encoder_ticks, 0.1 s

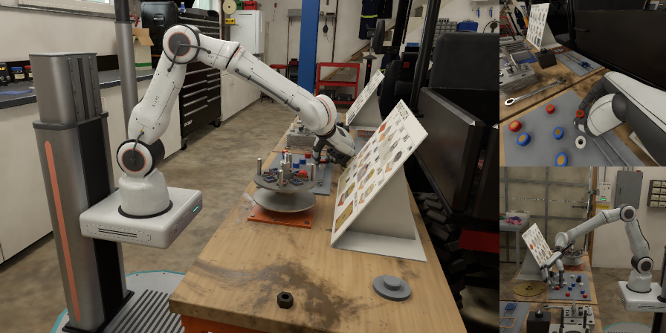R joints -8 19 102 43 59 -67, 596 284 22, -32 46 -83, 82 57 0, 8, tips 21 45 176, 22 87 178, 9 62 105, -14 57 94, -30 56 84. Torso joints 317. Base. Camera 647 -954 419, -23 91 -33, 97 25 1
1953,2259,3211,2542,2724,1285,8,21,45,176,22,87,178,9,62,105,-14,57,94,-30,56,84,317,0,0,2048

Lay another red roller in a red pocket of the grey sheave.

1953,2259,3211,2542,2724,1285,0,22,50,175,23,81,176,9,62,103,-14,57,91,-30,56,82,317,0,0,2048
